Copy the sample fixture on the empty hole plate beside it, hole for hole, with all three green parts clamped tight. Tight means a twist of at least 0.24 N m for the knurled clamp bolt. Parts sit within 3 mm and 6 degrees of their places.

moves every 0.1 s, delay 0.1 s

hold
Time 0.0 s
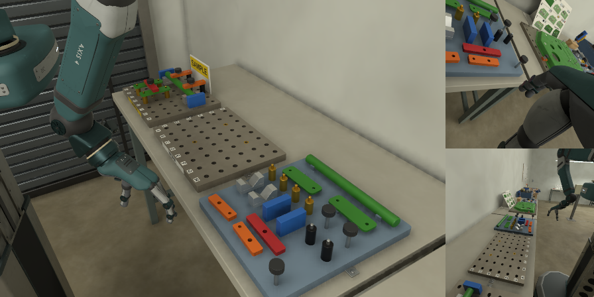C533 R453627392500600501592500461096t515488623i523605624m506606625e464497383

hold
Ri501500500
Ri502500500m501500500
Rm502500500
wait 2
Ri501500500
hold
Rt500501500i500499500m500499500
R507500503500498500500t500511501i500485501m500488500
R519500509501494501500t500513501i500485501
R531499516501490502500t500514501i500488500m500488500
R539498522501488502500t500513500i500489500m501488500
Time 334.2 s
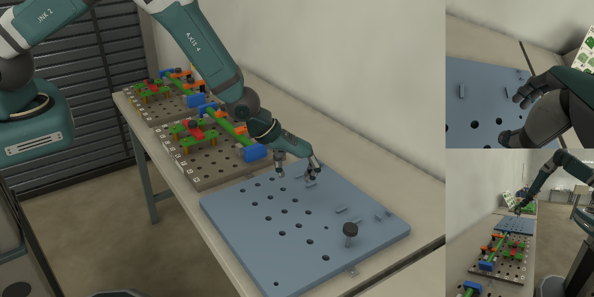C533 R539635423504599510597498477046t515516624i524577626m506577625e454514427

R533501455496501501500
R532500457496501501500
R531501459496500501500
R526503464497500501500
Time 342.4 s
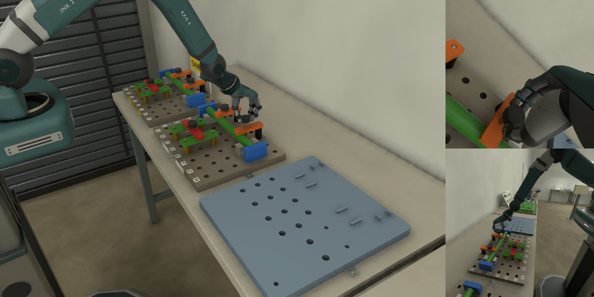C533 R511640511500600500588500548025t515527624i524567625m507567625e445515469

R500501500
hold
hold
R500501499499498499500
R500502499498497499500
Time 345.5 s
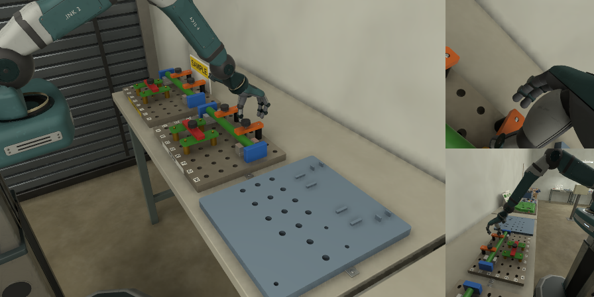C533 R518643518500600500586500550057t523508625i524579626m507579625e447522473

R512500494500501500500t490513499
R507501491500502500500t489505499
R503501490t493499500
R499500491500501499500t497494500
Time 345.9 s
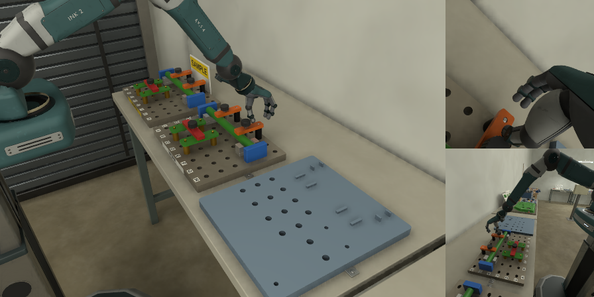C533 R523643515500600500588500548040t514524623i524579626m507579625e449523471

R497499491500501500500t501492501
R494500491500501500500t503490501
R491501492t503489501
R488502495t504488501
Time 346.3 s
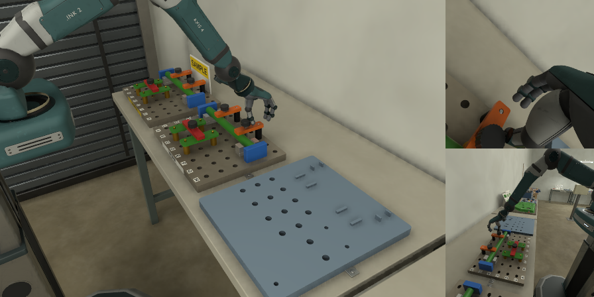C533 R522643512500600500588500547042t512523623i524579626m507579625e449522470

R487501498t505487501
R487501502500499500500t508487501
R489501506500498500500t511491501
R492501509t511497501
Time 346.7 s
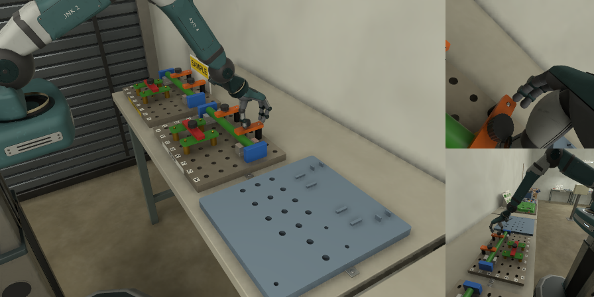C533 R516643512501600500587500548058t512506624i524579626m507579625e448519470

R496500510500499501500t509503500
R500500510500499500500t505506500
R503500510500498500500t502507500
R505500509t499508500
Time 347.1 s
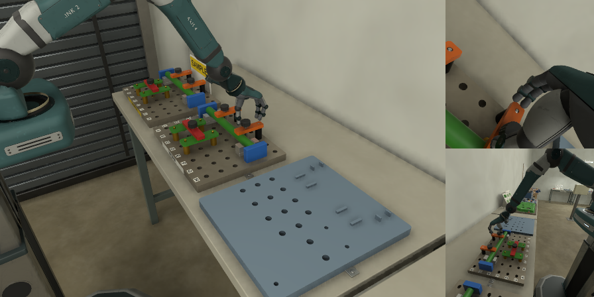C533 R515643516500600500587500550058t521506624i524579626m507579625e447520472

R508500508t497509500
R510500505t496510500
R513499501500501500500t494510500
R513500497t493510499
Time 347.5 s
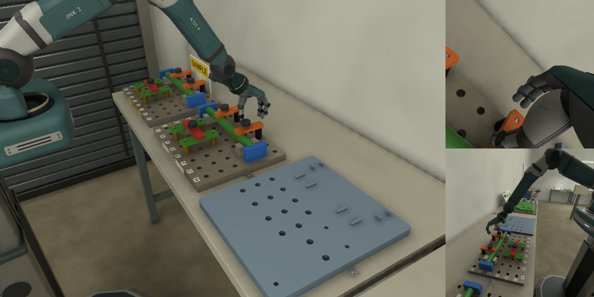C533 R518643518500600500586500550053t524511625i524579626m507579625e448522473

R511500494500501500500t490507499
R507501491500502500500t489502499
R503501489t489497500
R499501490500501499500t491495500
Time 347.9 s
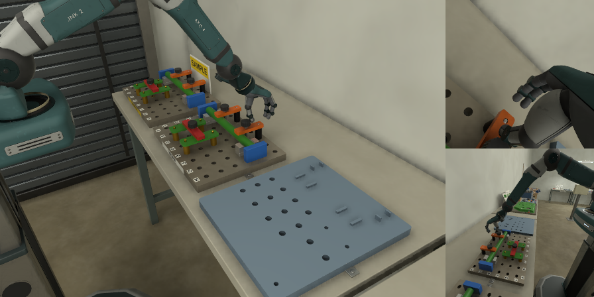C533 R523643515500600500588500548041t515523623i524579626m507579625e449523471

R496501490500501499500t494492501
R493501491500501500500t497492501
R491501492t500491501
R490500495t503492501
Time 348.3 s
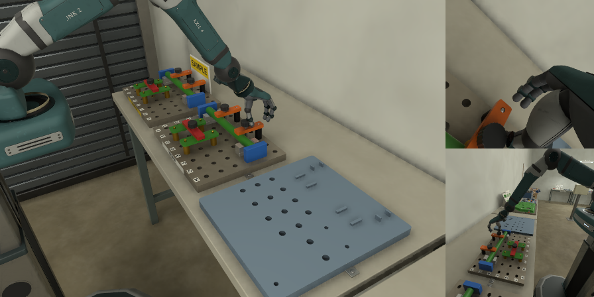C533 R521643512500600500588500547046t508518624i524579626m507579625e449522470

R489500499500499500500t505493501
R489500503t507495500
R490500505500498500500t509497500
R493500508t510500500
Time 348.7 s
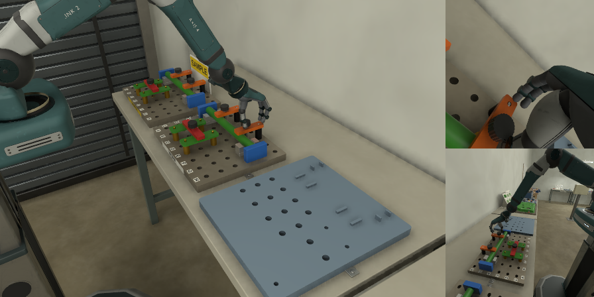C533 R517644511500600500588500548055t508509624i524579626m507579625e448520470

R496500510500498500500t510503500
R500500511t508506500
R503500511500499500500t506509500
R506500511t504511500
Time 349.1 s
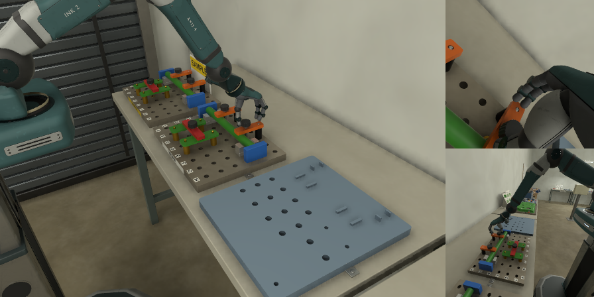C533 R515644515500600500586500550059t518506624i524579626m507579625e447520471

R510499509t501512500
R512499506t498513500
R513499502t495512500
R513500497500501500500
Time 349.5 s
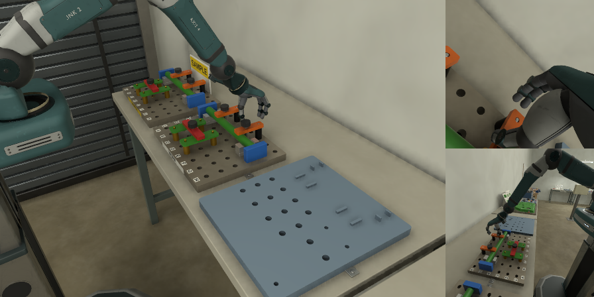C533 R519643519500600500586500550048t524517624i524579626m507579625e448523473

R511501493500502500500t492504500
R508501491t490500500
R504501490500502500500t489496500
R500501490t491493500
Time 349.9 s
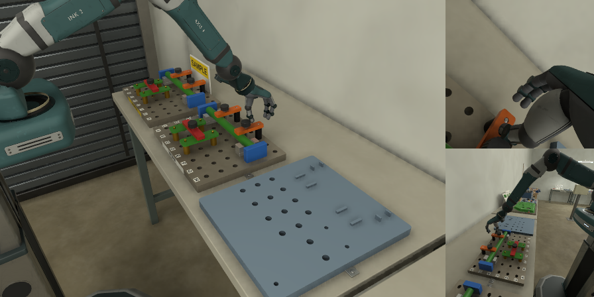C533 R523644515500600500588500548040t516524624i524579626m507579625e449524471

R496500490500501500500t494491500
R493500491t497490501
R491500493t500490501
R489501495t503489501
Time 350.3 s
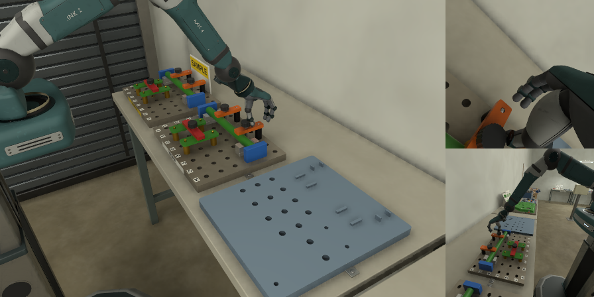C533 R522644512500600500588500547044t509520624i524579626m507579625e449522470

R488501498t505490501
R489500502500499500500t507492500
R490500506500498500500t509495500
R493500508t509499500
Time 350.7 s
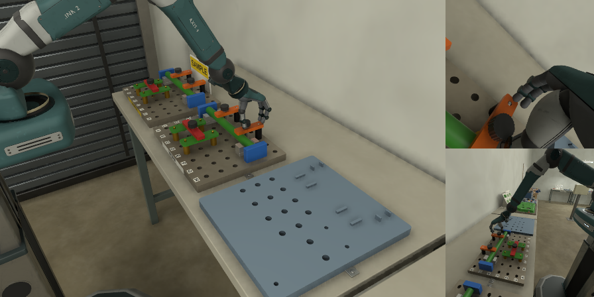C533 R517644511500600500588500548056t509509624i524579626m507579625e448520470

R496500510500499500500t509503501
R500500511500499500500t506506501
R503500511500499500500t504508500
R506500510500499499500t501510500
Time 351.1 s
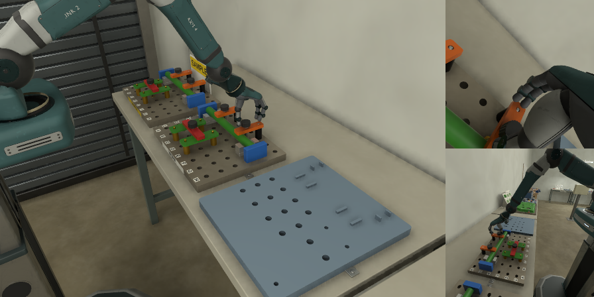C533 R515644515500600500587501550058t519506625i524579626m507579625e447520472

R509499508t499511500
R509499506t497511500
Rt494512499
R503500501500500500500t492510499
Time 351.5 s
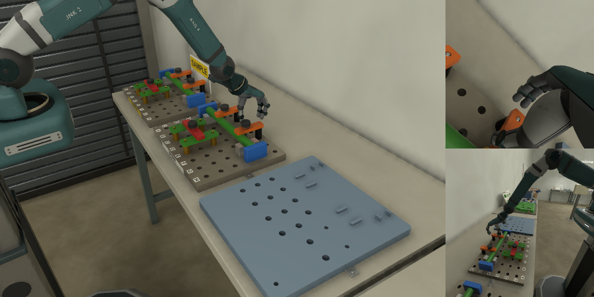C533 R518644518500600500586500551052t523512625i524579626m507579625e448522473

R502499499t491508499
Rt489505499
Rt487502499
Rt486498500
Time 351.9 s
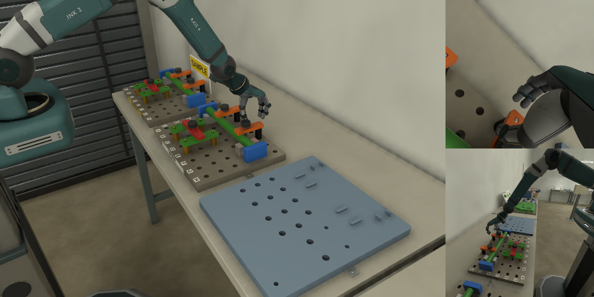C533 R518644518500600500587500550042t522522623i524579626m507579625e448522473

Rt486495500
R499501500t486492500
Rt486489500
Rt486486500
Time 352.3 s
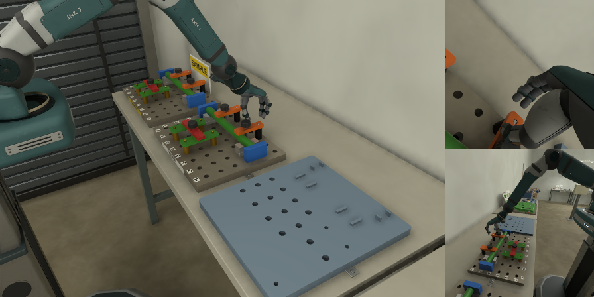C533 R519643519500600500587500550039t517525623i524579626m507579625e448522473

Rt487484500
Rt487482500
Rt487480500
Rt487478499
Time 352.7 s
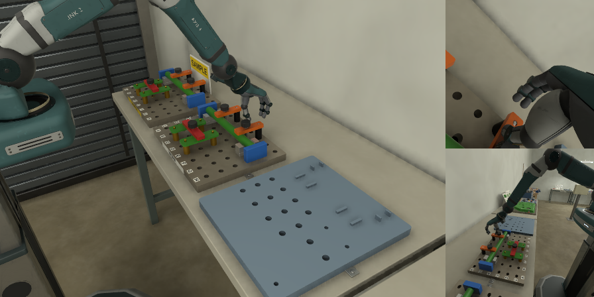C533 R519643519500600500587500550040t515524623i524579626m507579625e448522473

R499502497t487477499
R503502496500500500500t488476499
R506503493500501500500t487475498
R505503491t488475497
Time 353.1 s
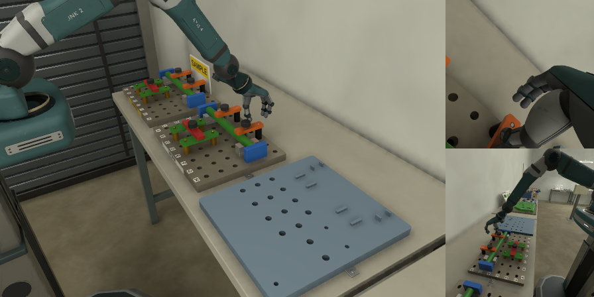C533 R521643519501600501587499549045t514520624i524579626m507579625e448523472

R501503489499501501500t490476497
R498503488t496477498
R496502489500502500500t503483499
R495500491t508493500
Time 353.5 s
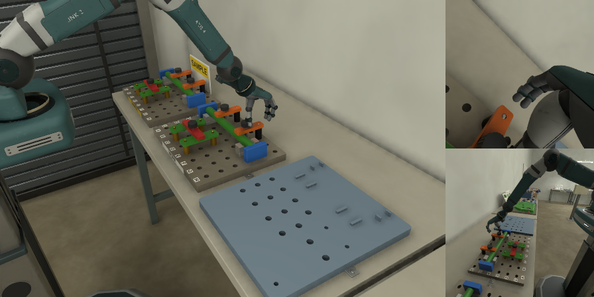C533 R523644514500600499588500548065t501499622i524579626m507579625e450524471

R494500492t509502501
R492500493t509513502
R491500495t507516502
R490500499t505515501
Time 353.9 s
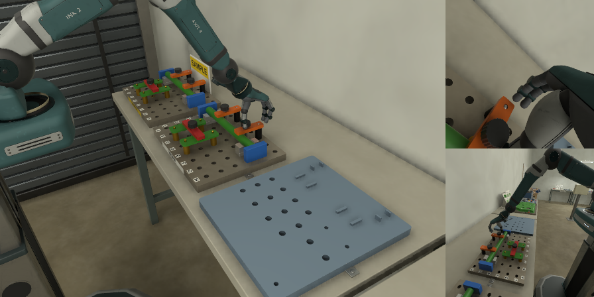C533 R519644511500600500588500547059t511505624i524579626m507579625e449521469

R490500503500499500500t505512501
R491500507500498500500t507510500
R494500510500498500500t509509500
R498500512500498500500t510510500
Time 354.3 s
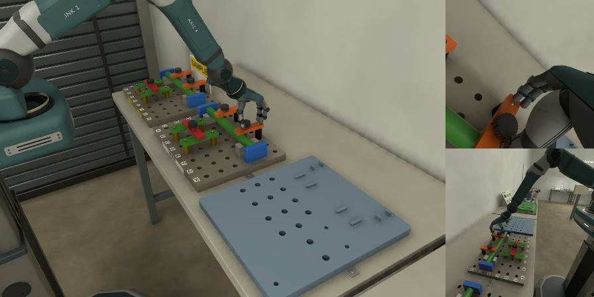C533 R516644512500600500587500549054t509510624i524579626m507579625e448520470

R502500513t510512500
R506500512t507514499
R509500510t503515499
R511500508t499514499
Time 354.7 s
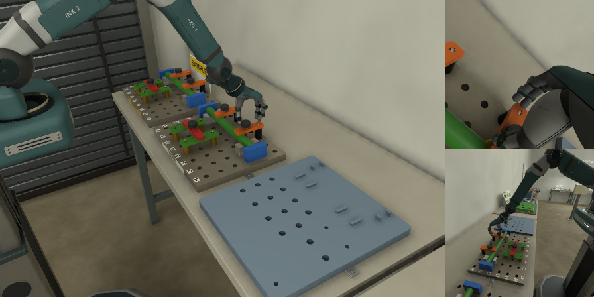C533 R516644517500600500586500550050t523514624i524579626m507579625e447521472

R509500505t496511499
R505500501t494506499
Rt492501500
R500500500t491497500
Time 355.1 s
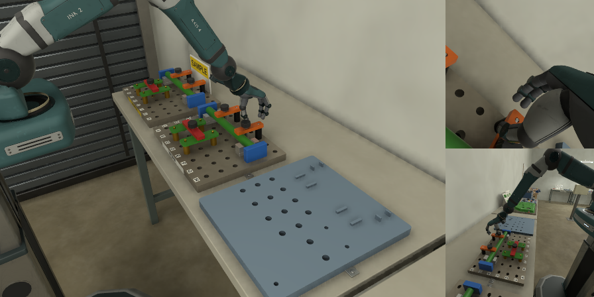C533 R518644518500600500587500550039t522525623i524579626m507579625e448523473

R500500500500499500500t490494501
R499500500t490492501
Rt489490501
R499500499t488488500
R503500499500500500500t487487500
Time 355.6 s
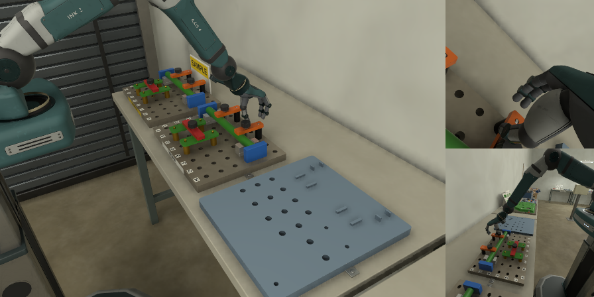C533 R519644519500600500587500550040t520524624i524579626m507579625e448523473

R506500499t486485500
R507501497t486485499
R506501494499500500500t486485499
R503501492500501500500t488484499
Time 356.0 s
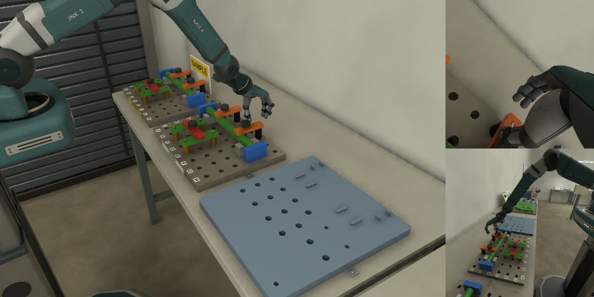C533 R521644519500600500587499549044t516520624i524579626m507579625e449524472

R501502491500501500500t491484499
R500502491500501500500t497484499
R499502491500501500500t502487499
R497501491500501500500t505490500
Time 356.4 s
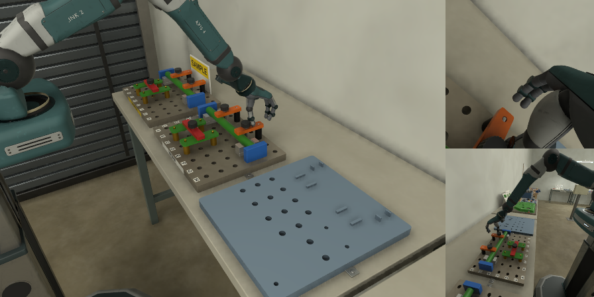C533 R523644515500600500588500548053t504512623i524579626m507579625e450524471

R495501491500501501500t508494501
R494500492t509498501
R493500494500501500500t509502501
R492500496t509504501
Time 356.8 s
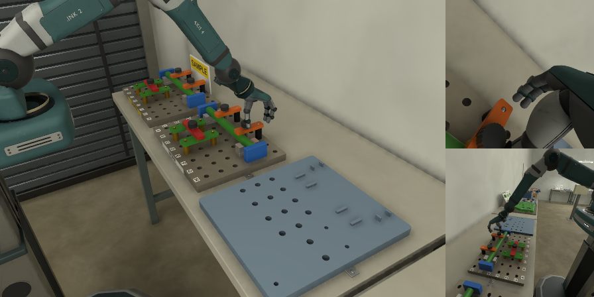C533 R521644511500600500588500547060t509505624i524579626m507579625e449522470

R491500498500500500500t509505501
R491500500500499500500t509505501
R492500502t509506500
R493500505500499500500t508507500
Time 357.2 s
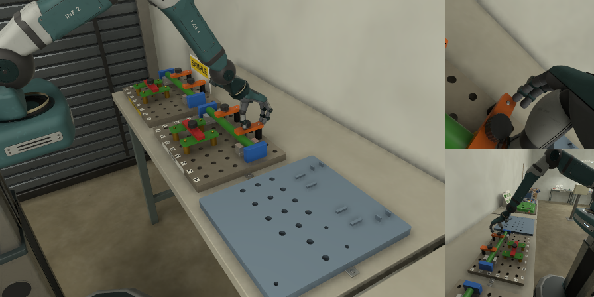C533 R518644511500600500588500547056t512508624i524579626m507579625e448521470

R495500507500499500500t508508500
R497500508500499500500t507509500
R499500509500499500500t506510500
R501500510500499500500t504511500
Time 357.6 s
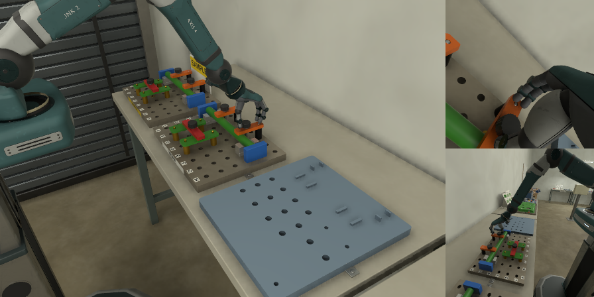C533 R515645513500600500587500549056t517508624i524579626m507579625e447520471

R503499510500499500500t501512499
R505499509t499511499
R507499508t497511499
R509499507t495510499
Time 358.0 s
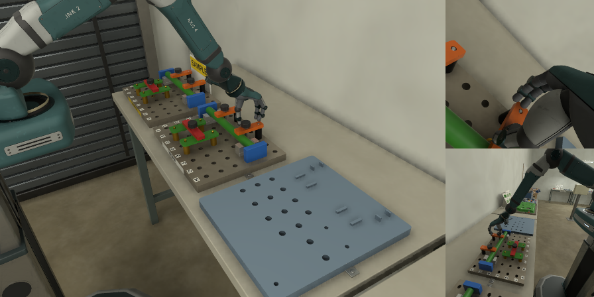C533 R515645516500600500586501550052t522513624i524579626m507579625e447521472

R510499505t494509499
R511500502t492505499
R511500500t491503500
R511501497500501500500t489501500
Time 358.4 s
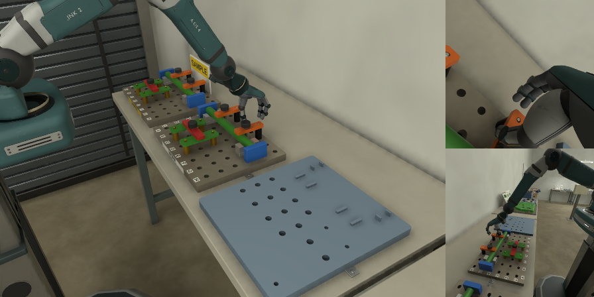C533 R519644519500600500587500550043t521522624i524579626m507579625e448523473

R508501495500501500500t490497500
R505501494500501500500t492494500
R504501493500501499500t495492500
R502501492t497490501
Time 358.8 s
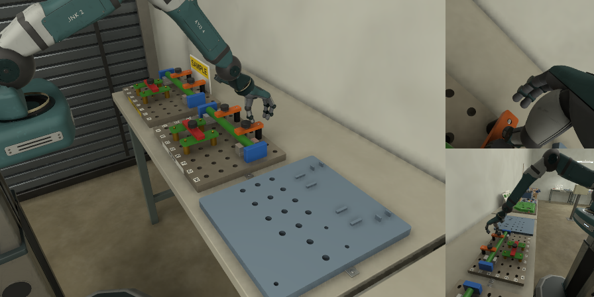C533 R522644517500600500587500549041t513523623i524579626m507579625e449524472

R500501491500501500500t499490501
R498501490500502500500t500490501
R495501491t502490501
R493501492t503490501
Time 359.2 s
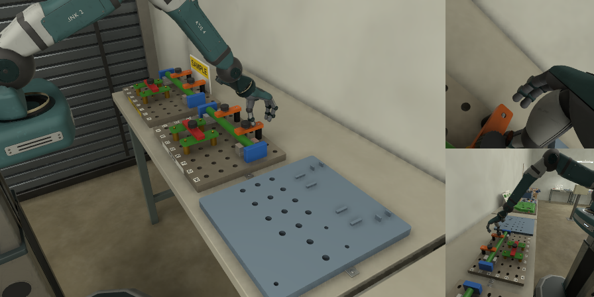C533 R523644513500600500588500547046t510519624i524579626m507579625e450524470

R492501493t505491500
R490502495t507491500
R490501497t508493500
R491500500500500500500t508496500
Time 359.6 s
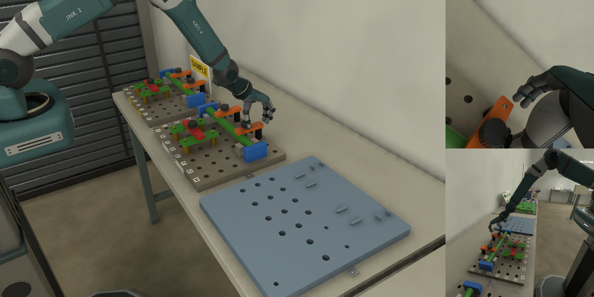C533 R520645511500600500588500547053t510511624i524579626m507579625e449522469

R491500503500499500500t509499500
R493500505t507503500
R495500506500499500500t505505501
R496500507500499500500t504507501
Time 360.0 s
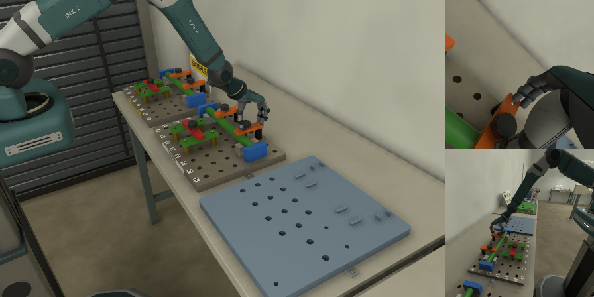C533 R516645512501600500588500548058t516506624i524579626m507579625e448520470

R498500508500499500500t503508501
R500500509500499500500t502509500
R502500510500499500500t500509500
R505499510500499500500t499511499
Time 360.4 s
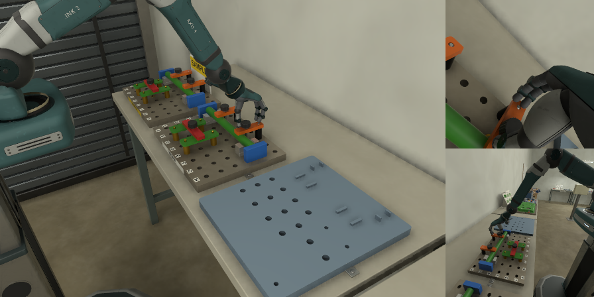C533 R515645515500600500587500550056t520509625i524579626m507579625e447521472

R507499509t497511499
R509499507t496511499
R509499506t495511499
R505499509500499500500t493509499
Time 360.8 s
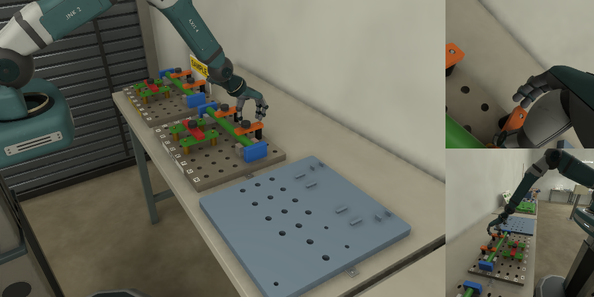C533 R516645518500600500586500550052t521513624i524579626m507579625e448522473

R499498512499496499500t492508499
R493499512497492498500t493503499
R488499509495490497500t498496501
R486500504495489496500t501493501
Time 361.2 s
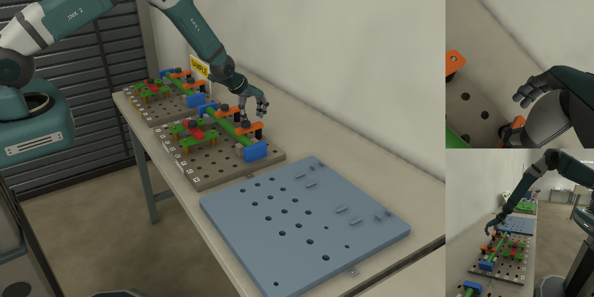C533 R517644522501600498583500555043t514522623i524579626m507579625e447523475

R486500499495489495500
R487500494494490495500
R489500492494490495500t501498500
R491500491495491495500
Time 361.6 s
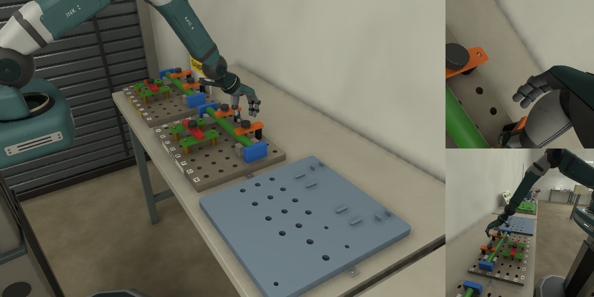C533 R511644521510599490573499569049t515515624i524579626m507579625e445519475

R493500490495491495500
R496500489495492495500
R498501488495492494500
R500501489495492494500
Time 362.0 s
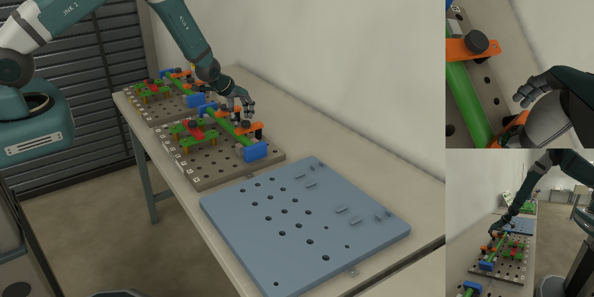C533 R509644517518597485564499576050t515514624i524579626m507579625e444518474

R501500490495492494500
R503500491495492493500
R503501492495492493500
R503501494495492493500
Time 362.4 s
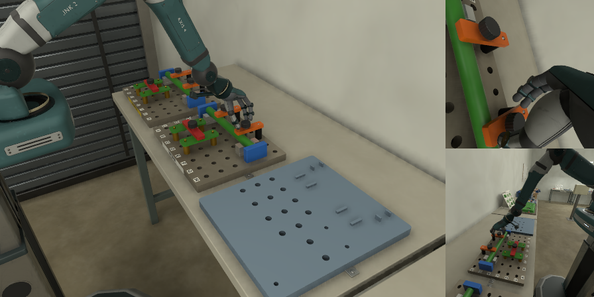C533 R510644512531593481554500584050t515514624i524579626m507579625e444517473

R503500496496493493500
R502500498497496496500
hold
R500500500500500500500
